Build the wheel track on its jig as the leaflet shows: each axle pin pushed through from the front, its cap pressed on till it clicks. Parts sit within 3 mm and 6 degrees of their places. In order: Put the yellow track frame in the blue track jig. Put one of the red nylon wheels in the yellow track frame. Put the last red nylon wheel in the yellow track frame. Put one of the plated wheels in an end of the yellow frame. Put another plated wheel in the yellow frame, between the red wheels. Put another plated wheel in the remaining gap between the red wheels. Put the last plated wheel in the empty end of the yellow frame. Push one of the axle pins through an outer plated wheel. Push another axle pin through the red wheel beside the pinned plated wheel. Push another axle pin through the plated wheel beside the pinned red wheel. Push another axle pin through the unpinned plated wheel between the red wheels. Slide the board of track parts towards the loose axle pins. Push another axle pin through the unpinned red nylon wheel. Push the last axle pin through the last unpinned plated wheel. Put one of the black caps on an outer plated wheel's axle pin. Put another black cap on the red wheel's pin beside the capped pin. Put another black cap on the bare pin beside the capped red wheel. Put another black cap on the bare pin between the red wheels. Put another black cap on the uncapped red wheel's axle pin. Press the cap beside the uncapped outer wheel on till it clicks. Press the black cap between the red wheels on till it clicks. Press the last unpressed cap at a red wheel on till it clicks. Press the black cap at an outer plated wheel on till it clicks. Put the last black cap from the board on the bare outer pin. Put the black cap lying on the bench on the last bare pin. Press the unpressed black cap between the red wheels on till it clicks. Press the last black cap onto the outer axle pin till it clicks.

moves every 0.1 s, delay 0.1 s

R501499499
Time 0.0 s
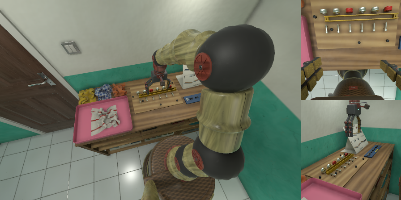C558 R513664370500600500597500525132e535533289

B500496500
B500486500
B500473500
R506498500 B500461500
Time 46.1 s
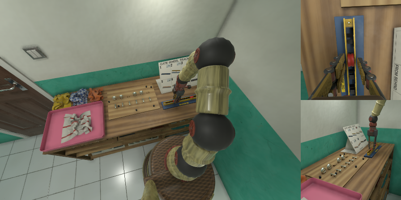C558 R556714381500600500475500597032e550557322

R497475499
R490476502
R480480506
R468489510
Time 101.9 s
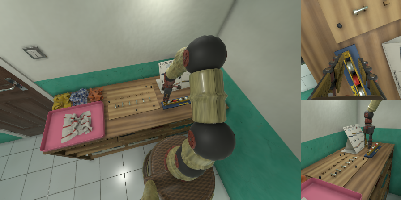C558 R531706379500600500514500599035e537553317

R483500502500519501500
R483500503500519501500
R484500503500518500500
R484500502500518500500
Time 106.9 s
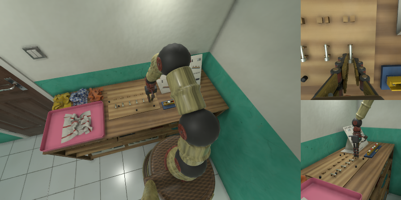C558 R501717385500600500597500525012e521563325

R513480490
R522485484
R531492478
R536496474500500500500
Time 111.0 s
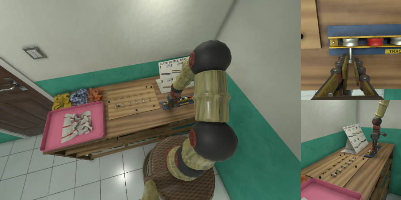C558 R545719366500600500596500527012e544557318

R499498503
R499499504
R499499504
R499498503
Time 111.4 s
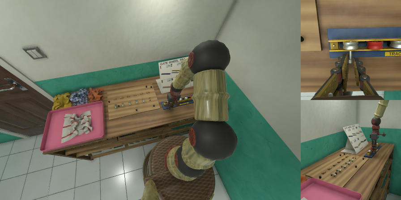C558 R544719368500600500596500527012e544557319

R500498502
hold
hold
hold
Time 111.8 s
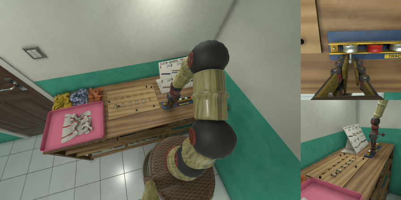C558 R544719369500600500596500527012e544557320

R500499499500499500515
R500499499500499500510
hold
hold
R500498499
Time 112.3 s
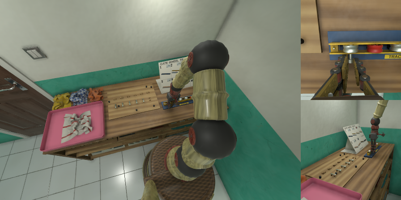C558 R544719369500600500596500528018e544557320

hold
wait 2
R501499498
R501499496
R501498494
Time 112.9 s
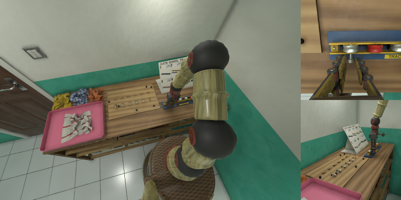C558 R544719369500600500596500528023e544557319

R502498493
R502499494
R502500494
R502500494
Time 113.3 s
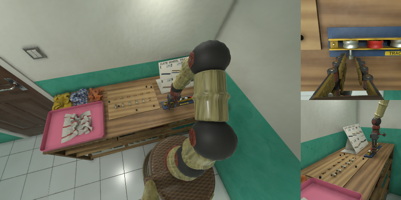C558 R545719366500600500596501528023e544557318

R502500494
R502500494
R502500493
R502500494
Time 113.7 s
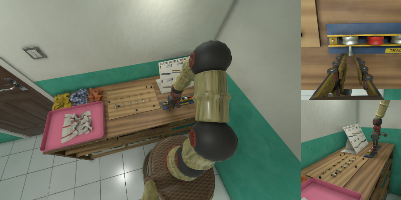C558 R546720364500600500596501528023e545557318

R504499496
R505499498
R506499499
R506499500500501500500
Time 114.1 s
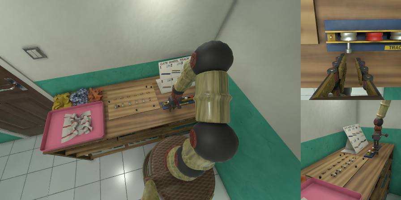C558 R547720363499600500596501528023e546557318

R506499501500502500500
R505498501500502500500
R503498502
R501498503
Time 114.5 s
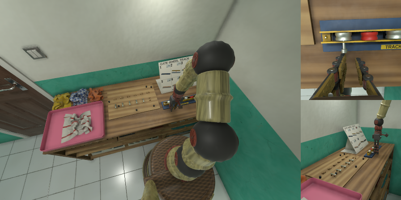C558 R549720364499600500597501525023e547557318

R500499503
R499499503
R498498504
R499498504
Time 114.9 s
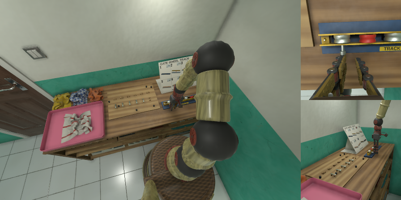C558 R549720365499600500597501526023e547557319

R499498504
R499499503
R499498503
R500498502
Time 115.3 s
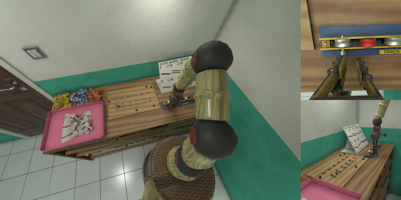C558 R549720367499600500597501526023e546558320

R500498502
R500499501
R500499501
hold
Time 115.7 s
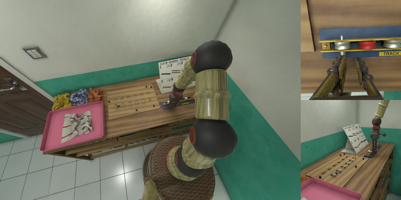C558 R549720368499600500597501526023e546558320

R499498501
hold
hold
R501496496
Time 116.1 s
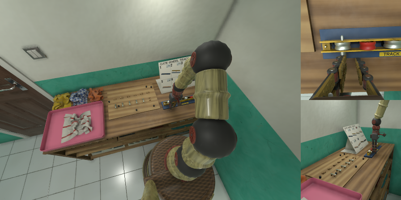C558 R548720369499600499597501526022e546558321

R501492491
R498485489
R494478492
R485476496
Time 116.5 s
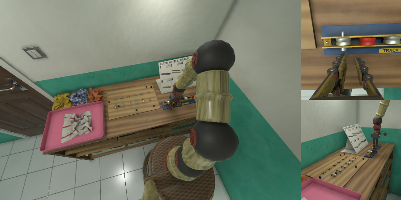C558 R548716366499600500597501526023e545553314

R476479501
R464488507
R455496511
R451501512
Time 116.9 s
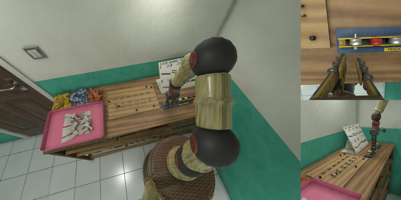C558 R536709368500600500597500526023e538551313

R451501513
R452500512
R452499512
R452499513
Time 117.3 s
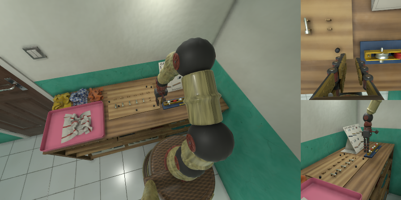C558 R515710373501600500597500525023e527554316

R452500513
R455501513
R459502512
R468506509
